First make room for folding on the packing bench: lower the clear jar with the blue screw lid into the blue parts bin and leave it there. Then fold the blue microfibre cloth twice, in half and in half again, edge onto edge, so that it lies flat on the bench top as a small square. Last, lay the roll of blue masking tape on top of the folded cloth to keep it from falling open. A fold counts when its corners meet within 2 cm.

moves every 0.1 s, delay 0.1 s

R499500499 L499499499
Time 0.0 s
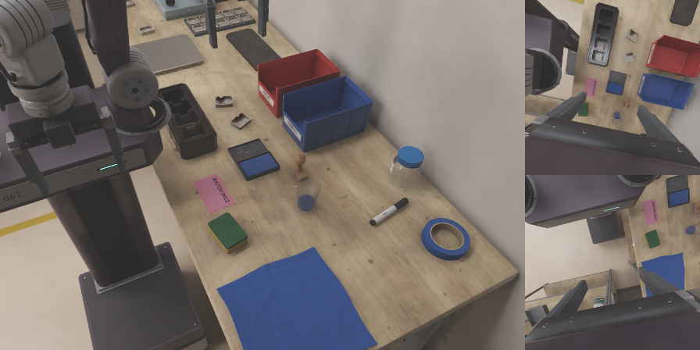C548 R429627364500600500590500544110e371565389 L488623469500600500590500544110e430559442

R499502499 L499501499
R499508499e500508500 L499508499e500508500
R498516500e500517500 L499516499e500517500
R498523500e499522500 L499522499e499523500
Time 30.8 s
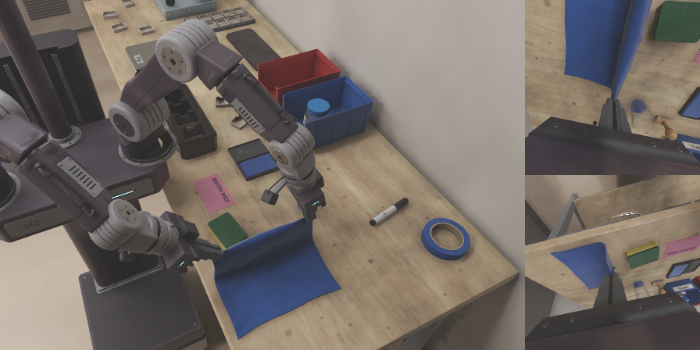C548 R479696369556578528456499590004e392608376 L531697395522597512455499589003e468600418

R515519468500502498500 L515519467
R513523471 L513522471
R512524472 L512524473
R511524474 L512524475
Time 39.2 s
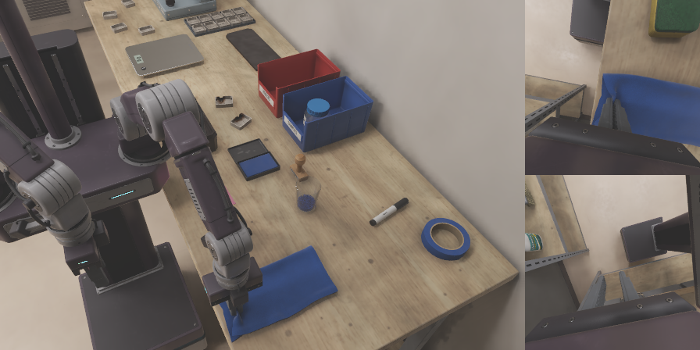C548 R421687353500600500459500591030e372592383 L488720350500600500591500541004e460613392

L499501500500500500500
hold
hold
hold
L499499501
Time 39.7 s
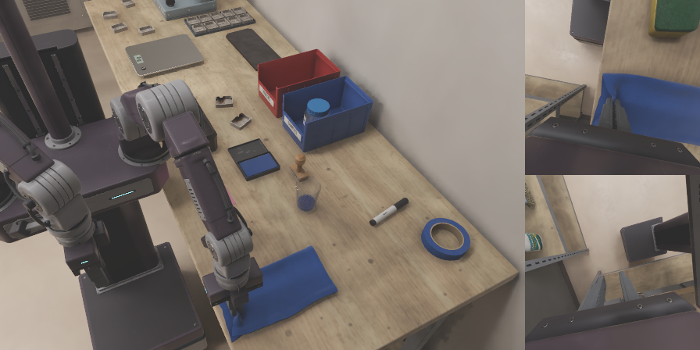C548 R421687353500600500459500591030e372592383 L488720350501600500591499541004e460613392

hold
hold
hold
L499499501
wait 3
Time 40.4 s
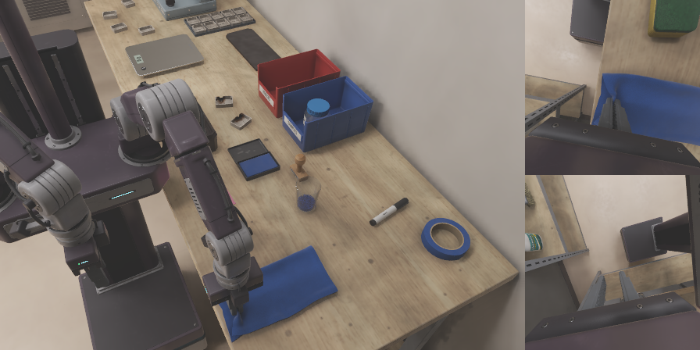C548 R421687353500600500459500591030e372592383 L488720350500600500591500541004e460613393

L499499500500500500526
hold
hold
hold
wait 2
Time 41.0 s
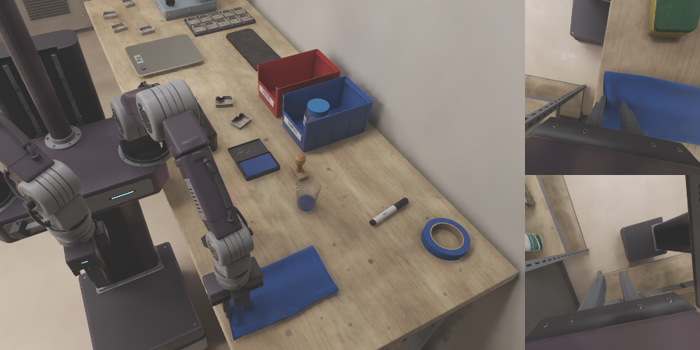C548 R421687353500600500459500591030e372592383 L488720350500600500591500541030e460613393

L499498501
L498493501
L497488501
L498484501
L499484501
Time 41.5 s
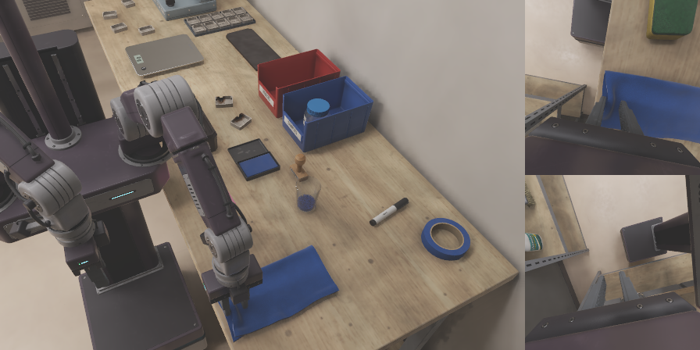C548 R421687353500600500459500591030e372592383 L487717350500600500591500541030e459612394

L499489501
hold
hold
hold
L498507499500500501500
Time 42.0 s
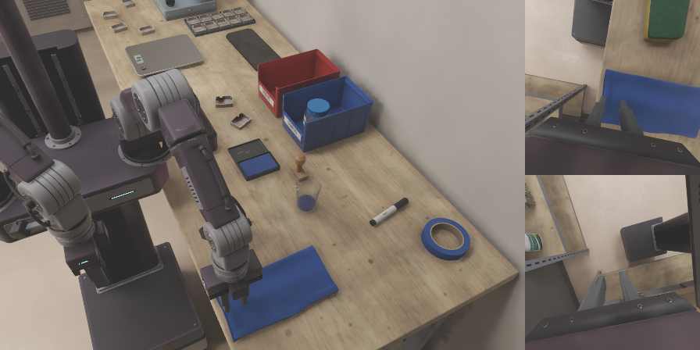C548 R421687353500600500459500591030e372592383 L487713350500600500591500541030e459610395

L498515499
L498517500
L498513500
L498508501
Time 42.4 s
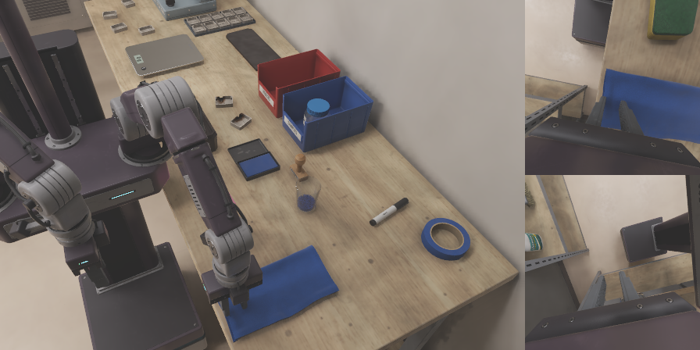C548 R421687353500600500459500591030e372592383 L487718350499600500591501541030e460613393

L499505500
L499503501
hold
hold
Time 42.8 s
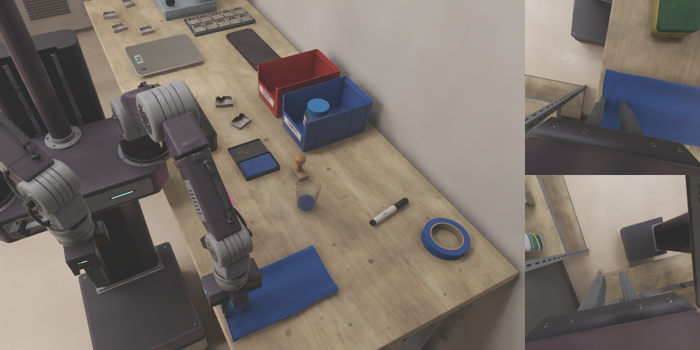C548 R421687353500600500459500591030e372592383 L487721350500600500591500541030e460614392

L499502501500500500490
L499502501500500500490
L499502501500500500490
L499502500500500500490
